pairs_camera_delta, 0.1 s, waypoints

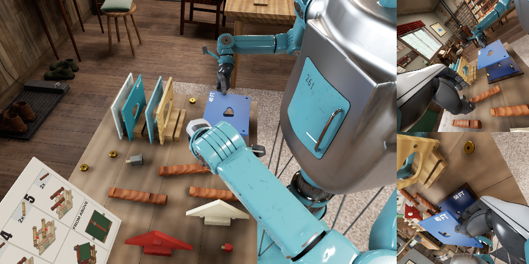R 94 -136 1003, 2 64 -77, -1 77 64, 0, tips 16 39 125, 22 53 125, 7 54 125. L 4 48 671, -6 56 83, 31 80 -52, 43, tips 15 -18 124, 21 -76 125, 4 -76 125. Base. Camera 748, 1 -69 -72

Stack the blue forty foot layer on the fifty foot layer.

R: position x=+0 y=+3 z=+4 rotation rx=+0.2 ry=-0.1 rz=+0.0 thumb thumb_x=+5 thumb_y=+39 thumb_z=-21 index index_x=-3 index_y=-25 index_z=-14 middle middle_x=-2 middle_y=-12 middle_z=-7 | L: position x=+0 y=+0 z=+0 grip=-1 thumb thumb_x=-1 thumb_y=+0 thumb_z=+0 index index_x=+0 index_y=+0 index_z=+0 middle middle_x=+0 middle_y=+0 middle_z=-1 | base forward=-1 left=+0 turn_left=+0.0
